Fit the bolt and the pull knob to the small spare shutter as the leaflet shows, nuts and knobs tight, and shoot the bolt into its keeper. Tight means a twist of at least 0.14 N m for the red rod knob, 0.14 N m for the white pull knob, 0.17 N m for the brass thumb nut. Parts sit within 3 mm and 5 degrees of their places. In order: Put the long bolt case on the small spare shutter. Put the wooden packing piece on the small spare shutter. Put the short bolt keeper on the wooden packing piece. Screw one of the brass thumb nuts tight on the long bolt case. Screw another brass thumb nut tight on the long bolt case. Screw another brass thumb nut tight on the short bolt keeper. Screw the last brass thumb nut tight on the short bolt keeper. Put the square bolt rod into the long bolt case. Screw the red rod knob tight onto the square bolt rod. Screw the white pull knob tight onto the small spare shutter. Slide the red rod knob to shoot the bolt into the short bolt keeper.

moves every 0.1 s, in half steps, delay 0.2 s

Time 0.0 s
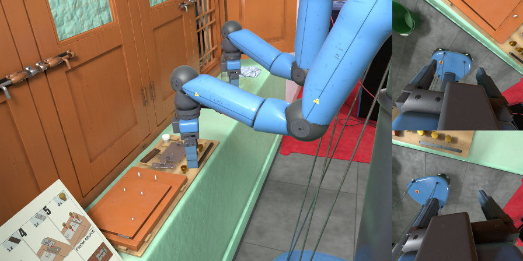C528 R522633572500600500501500600094e575598517 L482637465500600500500500600094e549592424

hold
B501497497
B505489489
B510478478
B515468468
B518459459
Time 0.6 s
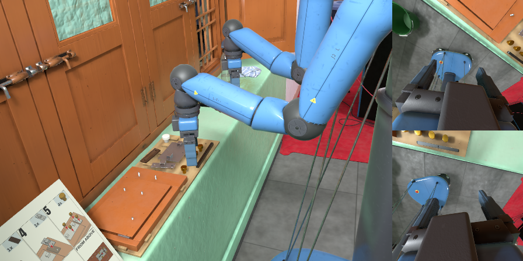C528 R524632577500600501504499600094e575598522 L481637472500600501504499600094e546592430

B521451452
L499500506 B523445446
B524442442
B524441440
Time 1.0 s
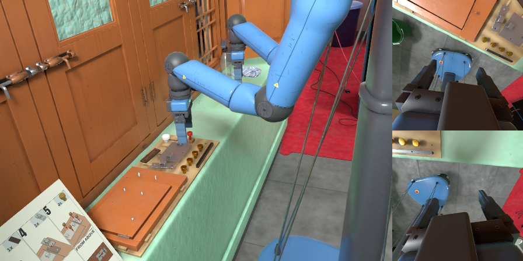C528 R532633609500600500518500598094e575598546 L474637512500600500518500598094e533592459

B523442441
B523444444
B522449449
B519455455
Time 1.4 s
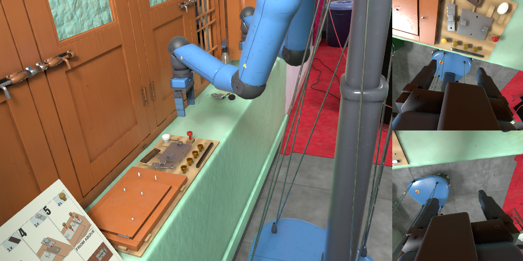C528 R551633645500600500536500593094e582598575 L476637559500600500535500594094e525592496

B515463463
B512473472
B508484483
hold
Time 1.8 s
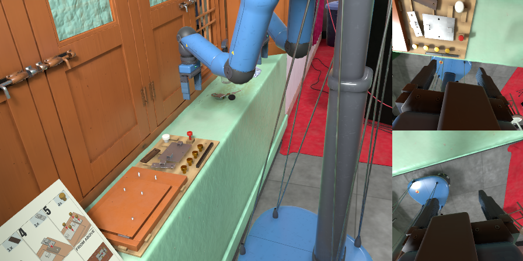C528 R566634667500600499546501589094e588598593 L482638590500600499546501589094e523592521

hold
hold
hold
hold
